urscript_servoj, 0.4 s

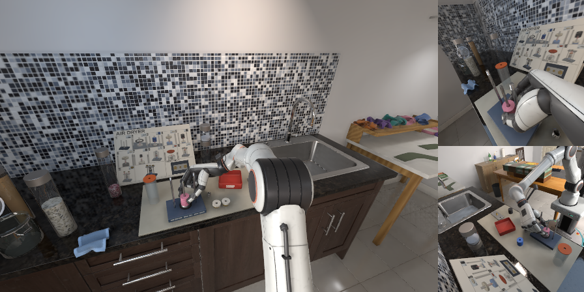R joints 10 30 88 35 88 -79, 638 139 71, -41 59 -69, 82 57 0, 17, tips 22 40 176, 21 94 178, 9 62 93, -14 58 83, -30 57 74. Torso joints 430. Camera 31 136 618, 86 -20 -46, -23 -97 0
servoj([0.1720, 0.5228, 1.5431, 0.6039, 1.5280, -1.3818])
rq_move(224)
set_thumb([0.022, 0.040, 0.176])
set_index([0.021, 0.094, 0.178])
set_middle([0.009, 0.062, 0.093])
set_ring([-0.014, 0.058, 0.083])
set_little([-0.030, 0.057, 0.074])
set_torso([0.430])

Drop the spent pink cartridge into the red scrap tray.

servoj([0.1712, 0.5145, 1.5322, 0.5949, 1.5394, -1.3686])
rq_move(251)
set_thumb([0.022, 0.051, 0.173])
set_index([0.023, 0.082, 0.175])
set_middle([0.009, 0.062, 0.090])
set_ring([-0.015, 0.059, 0.080])
set_little([-0.030, 0.059, 0.072])
